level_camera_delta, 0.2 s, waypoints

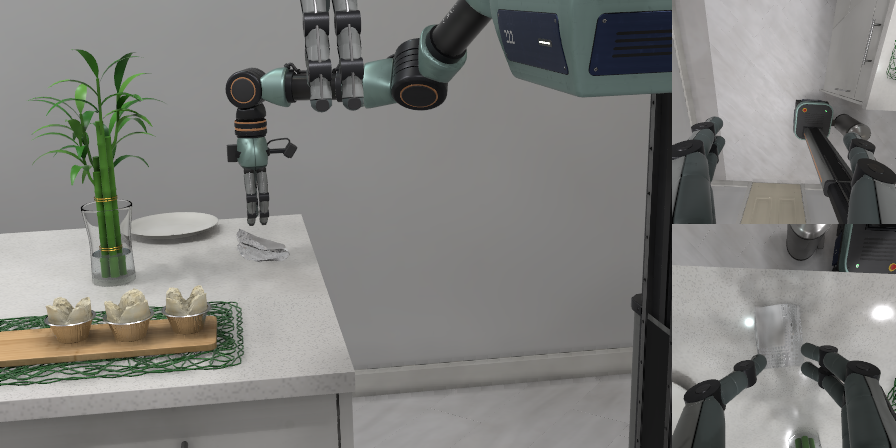R -167 412 1688, -1 100 0, 20 0 -98, 37, tips 0 -28 145, 12 26 147, -12 26 147. L -11 74 741, 0 100 0, -12 0 99, 126, tips 0 75 145, 12 -74 147, -12 -74 147. Camera 1415, -1 25 97, 100 4 0

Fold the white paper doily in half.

R499500499500500500501t500500500i500500500m500500500 L498501499
